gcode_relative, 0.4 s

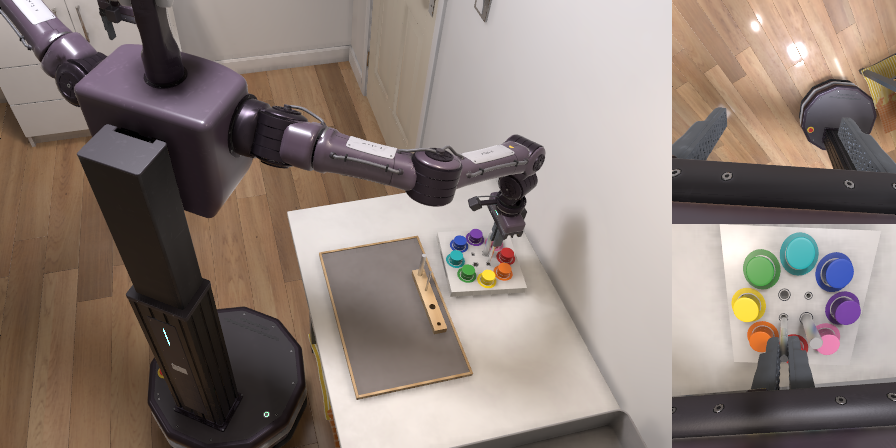R 328 -679 129, 0 0 -100, 83 56 0, 8. L 437 420 342, 0 0 -100, 0 -100 0, 110. Base. Camera -688 -644 1302, 59 23 -77, 38 -92 2

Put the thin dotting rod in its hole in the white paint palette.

T1 G91 G1 X0.1 Y-0.1 Z-6.2 A0.0 B0.0 C0.0 S0.0
T2 G91 G1 X-0.7 Y0.0 Z0.3
